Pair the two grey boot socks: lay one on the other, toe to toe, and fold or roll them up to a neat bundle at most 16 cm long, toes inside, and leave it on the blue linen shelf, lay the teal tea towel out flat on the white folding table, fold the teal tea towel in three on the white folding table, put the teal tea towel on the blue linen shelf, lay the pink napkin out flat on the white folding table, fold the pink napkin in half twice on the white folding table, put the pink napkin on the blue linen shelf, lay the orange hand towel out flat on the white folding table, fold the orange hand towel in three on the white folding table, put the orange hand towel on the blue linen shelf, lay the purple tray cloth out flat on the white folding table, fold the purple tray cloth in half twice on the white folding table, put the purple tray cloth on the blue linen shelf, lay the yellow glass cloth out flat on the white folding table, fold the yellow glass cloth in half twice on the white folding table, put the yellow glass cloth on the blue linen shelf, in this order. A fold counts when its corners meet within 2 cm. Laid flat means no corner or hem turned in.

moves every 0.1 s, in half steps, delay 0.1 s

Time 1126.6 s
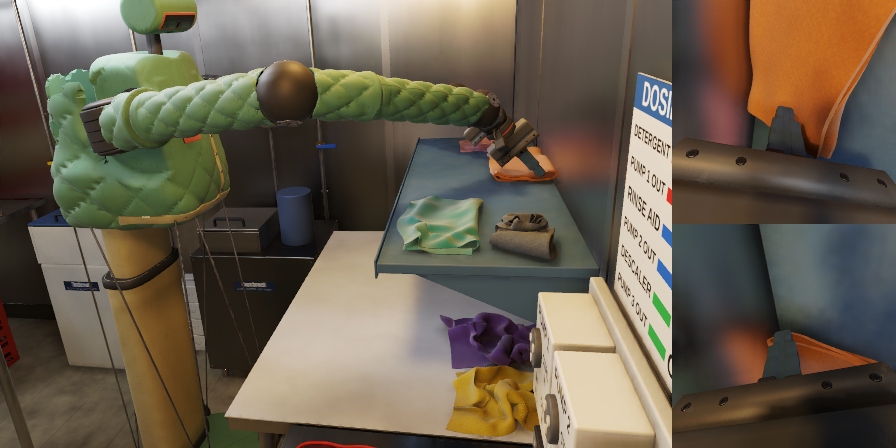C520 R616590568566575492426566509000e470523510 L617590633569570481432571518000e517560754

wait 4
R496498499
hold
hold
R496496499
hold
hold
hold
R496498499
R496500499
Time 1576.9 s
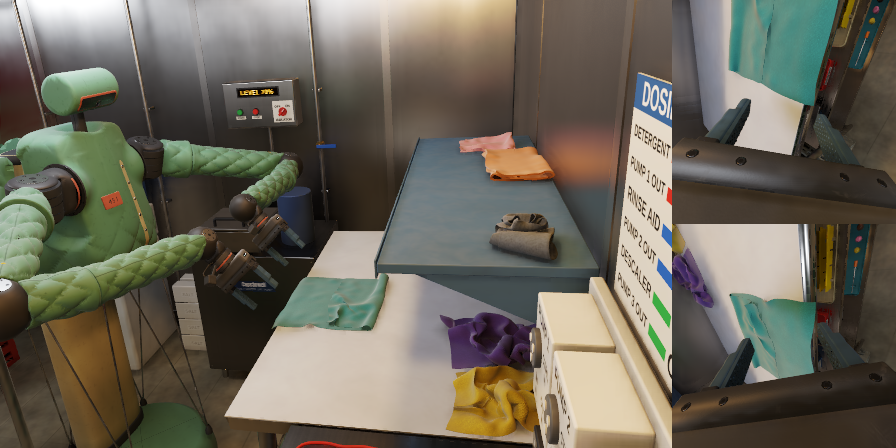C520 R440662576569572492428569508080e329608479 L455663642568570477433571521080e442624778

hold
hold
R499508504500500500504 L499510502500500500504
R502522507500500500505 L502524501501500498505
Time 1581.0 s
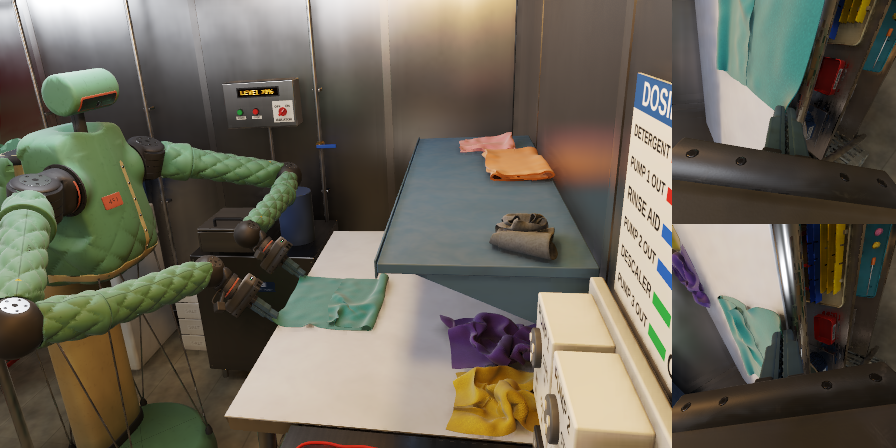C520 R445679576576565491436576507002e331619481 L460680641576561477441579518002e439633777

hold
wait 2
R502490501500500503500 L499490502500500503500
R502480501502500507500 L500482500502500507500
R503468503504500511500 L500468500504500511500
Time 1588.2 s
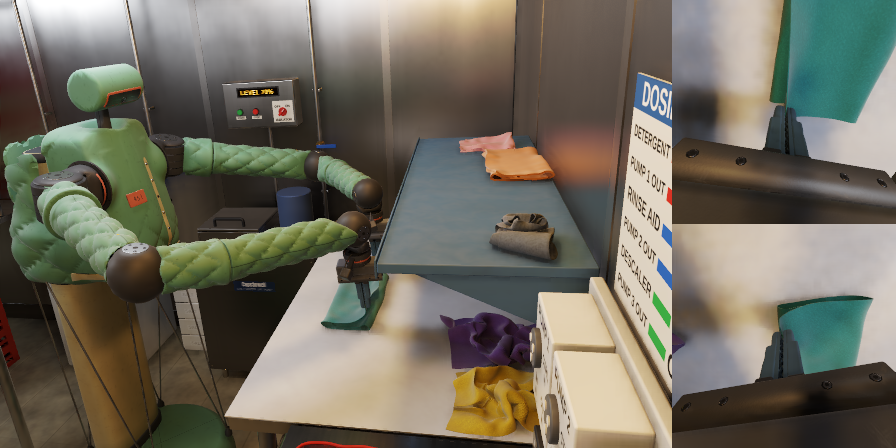C520 R506668562508599507401507515002e390601496 L519668627509599493404511527002e470617751

R510518498502500507500 L508514497502500507500
R506510500500500506500 L505508497500500506500e506504474
R500502500500500503500e521506518 L500502497500500503500
hold
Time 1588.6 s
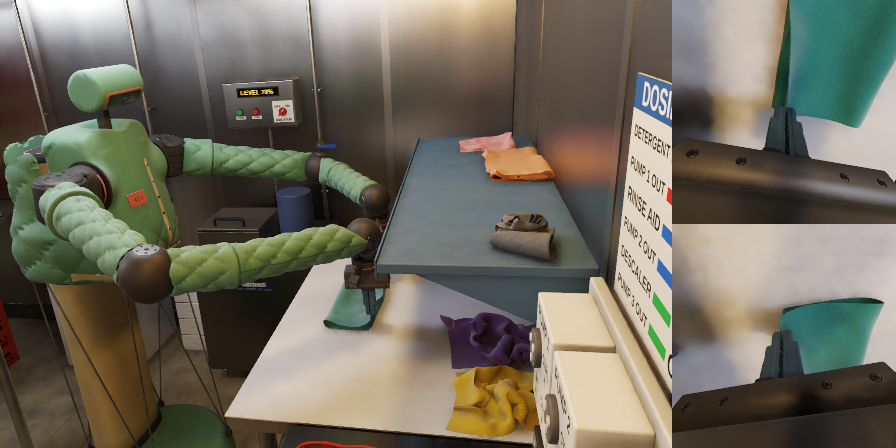C520 R509672562503600508401502515002e394604499 L521672626504600494404506527002e471618748

hold
hold
R499498502 L499498502
hold
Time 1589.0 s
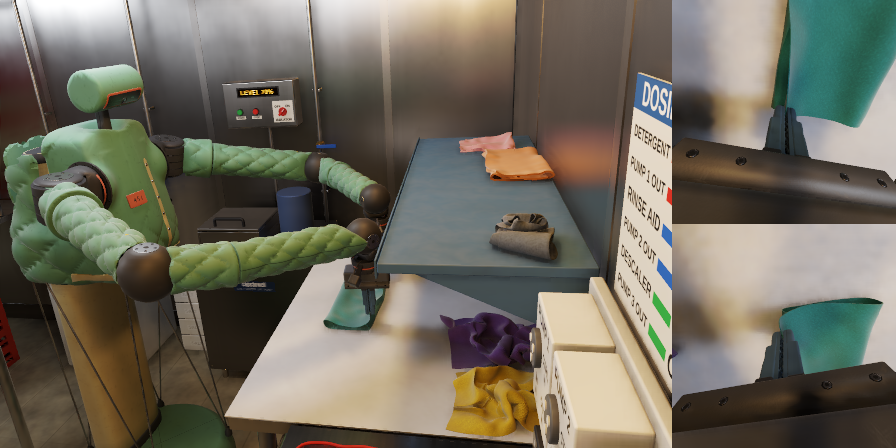C520 R508672562503600508401502515002e394603499 L521671626504600494404506527002e471618748

R499498502500500503500 L499498502500500503500
R499498502502500507500 L499498502502500507500
R499500502502500513500 L499502502504500511500
R500504500504500520500 L502506501504500520500
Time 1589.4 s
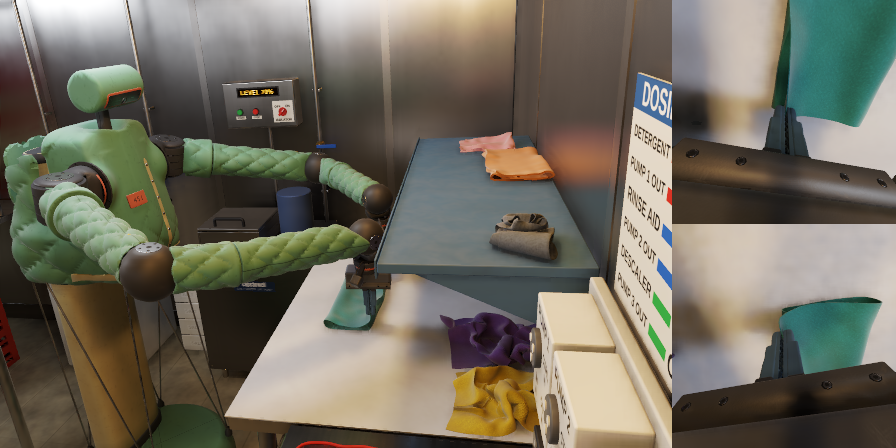C520 R509672562500600509401498515002e395603500 L521672626501600495404502527002e471618747

R500508500506500524500 L506508502505500525500
R502510501506502526500 L504510501506500526500
R502510501505500525500 L503508500506500524500
R500506500504500520500 L503506500504500520500
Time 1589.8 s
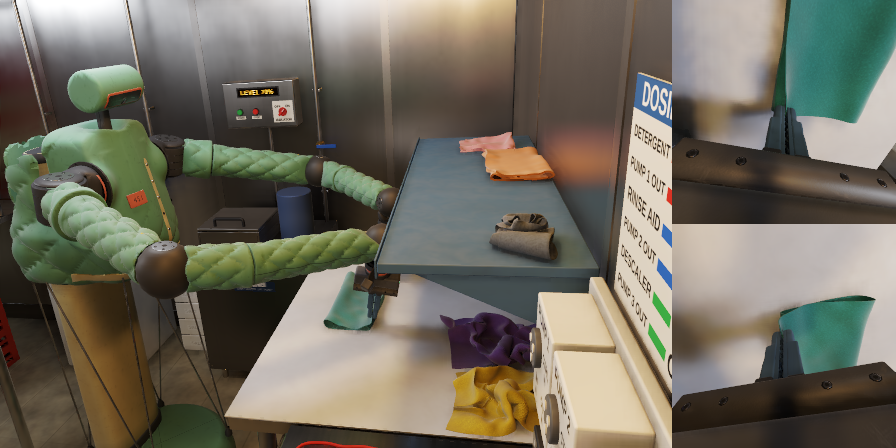C520 R509675562482597513403480515002e400605506 L523675627483599499405484527002e472620741

R500504500504500511514 L504502498502500513514
R503502500500500506506 L506500500503500505506
R506502500500500503508 L507498498502500501512
R510500501500500500500 L508500497
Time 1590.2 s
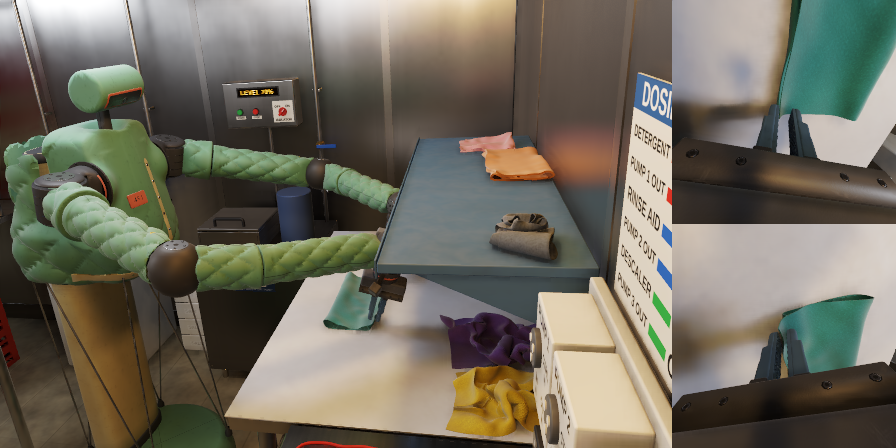C520 R510676562474596515405472514006e404606510 L524676626475597501407476526005e473621736

R513502500500500500518 L510500498500500500519
R511500499 L510498498
R507500498498500499500 L508496499500500497500
R504496501497500495500 L506496500500500494500
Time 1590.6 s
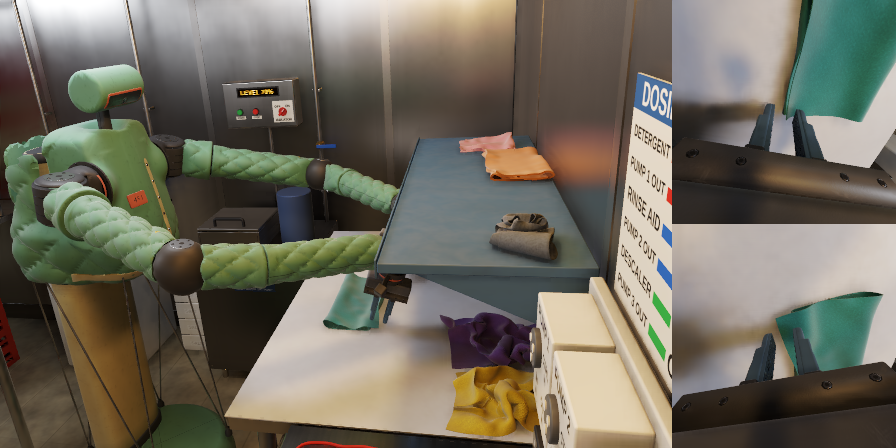C520 R513677561474595515405472515024e406607513 L527676625475597501407476526024e473621734

R502492501498500490504 L503494500498498490503
R501486498496502486500 L503490500496498486500
R501484498496502483500 L503488503496500483500
R503484500494502482500 L502486501497500482500e500492503
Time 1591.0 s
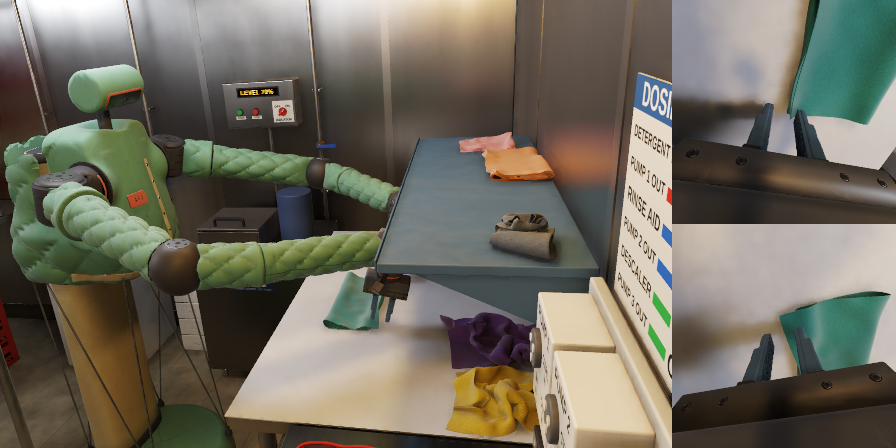C520 R514676561482598513403480516028e405606511 L528675625483599499405484526027e473620736

R501484498494502482500 L498486499497498482500
R497484497494502482500 L498484499496498483500
R493484499495502485505 L494486500496500486505
R492480501495500485500 L489482501498500487500
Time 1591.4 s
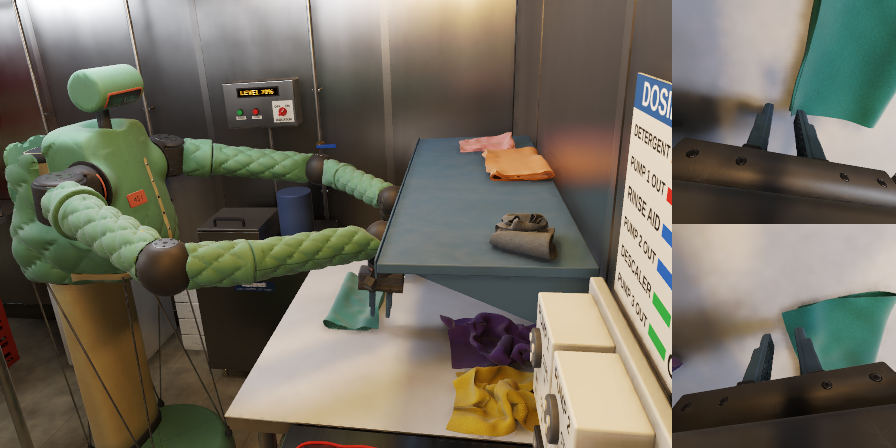C520 R514673561495599509402494518028e401603506 L528673625496600496403497525027e473618740

R489480501495500485500 L487480502498500487500
R485480505495502485497 L486476504498500487497
R482478506495502485500 L483476504499500486500
R482478506495500485500 L483478504499500486500
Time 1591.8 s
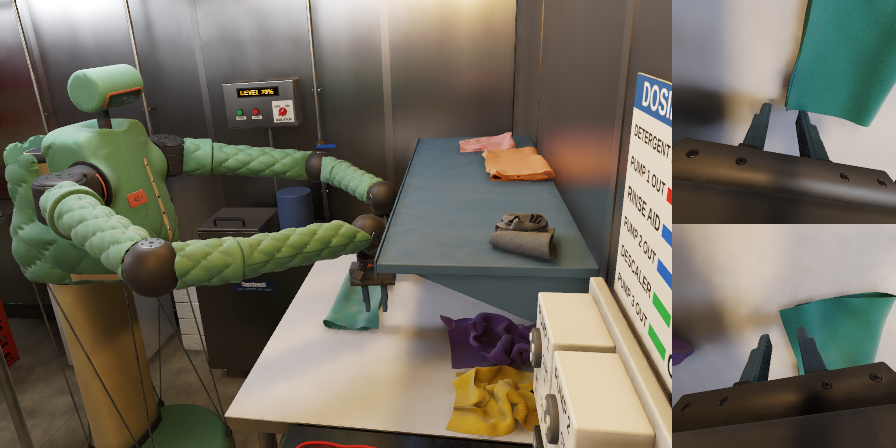C520 R512669561507600504402506519030e396601501 L526669626505600495403507525029e472616745

R480480504495500485500 L481478507497500485500
R475480508494500482500 L475478508497500485500
R467478511494500482500 L467478508496500483500
R458476512493502481500 L457476511496498480500
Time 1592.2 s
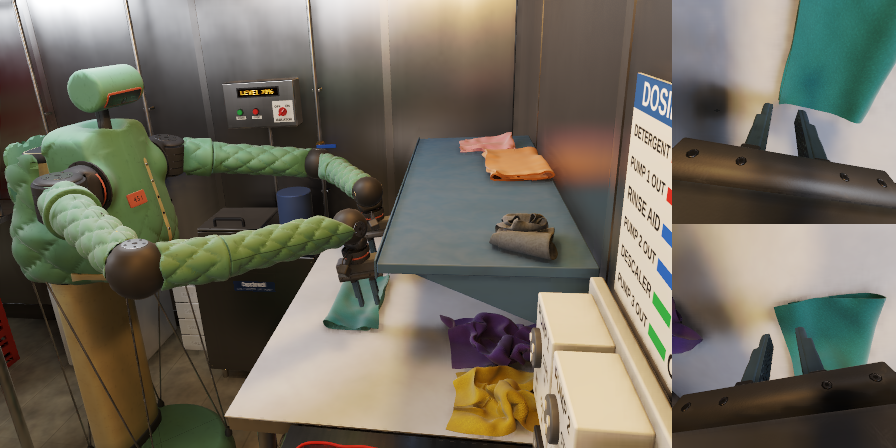C520 R507665562519598500403519518030e390599496 L521665627517598493405518525029e471615750

R454476514493502481500 L450474512497498479504e495492525
R454478514493500484500 L450476512497500482500
R458482512495500485500e480492486 L457482511497500485500
R467486508496500489500 L467488508499500489497
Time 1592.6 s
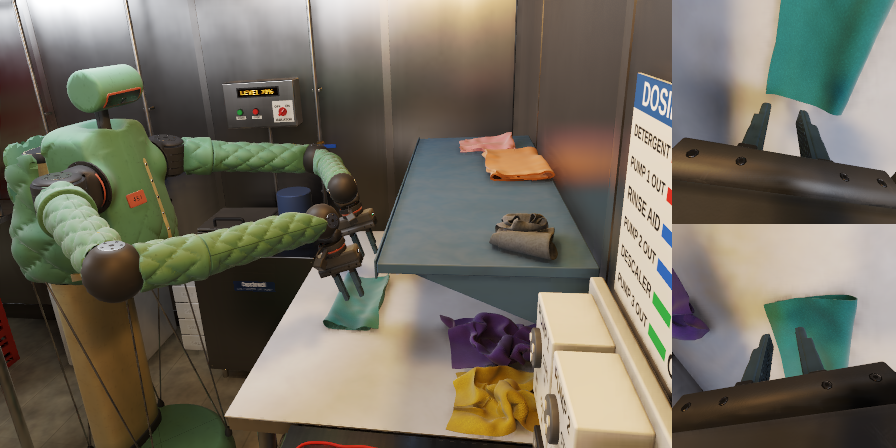C520 R498661565532594495407533517030e382597490 L511660629532594491409533524033e469613758

R476490503498500493500 L478490507498500493500
L489494504
R496498502 L495498503500500500507
hold
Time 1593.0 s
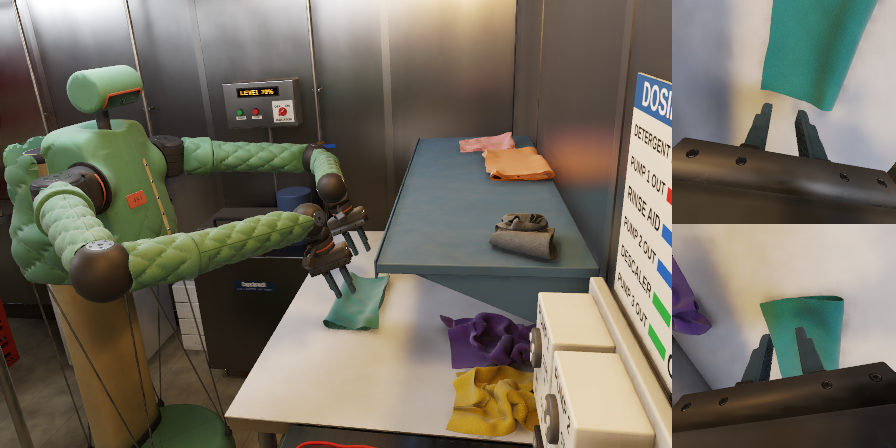C520 R494660565537593494409537517030e378595487 L507659630536593490410537523030e468613761

hold
hold
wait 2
R496496499498498499504
R494496498500496497500
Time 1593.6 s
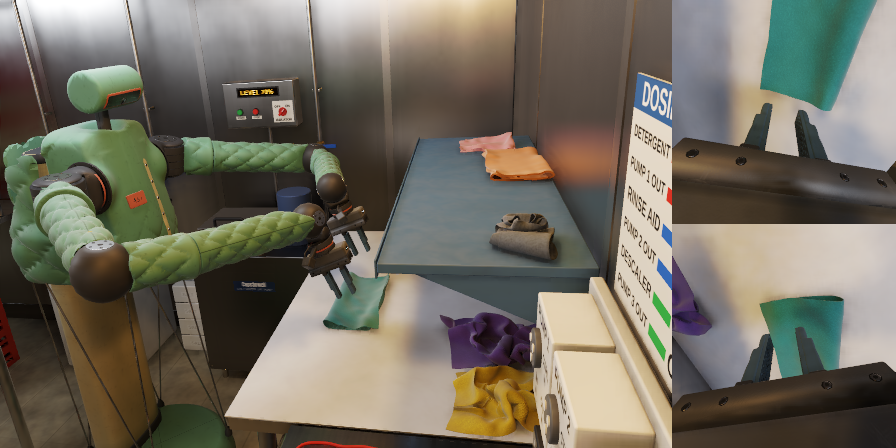C520 R494660565537593494409537517030e378595487 L507659630536593490410537523030e468613761

R492496494498492496500
R491496492498488493503
R491496489499486492500
R489496485499484489505
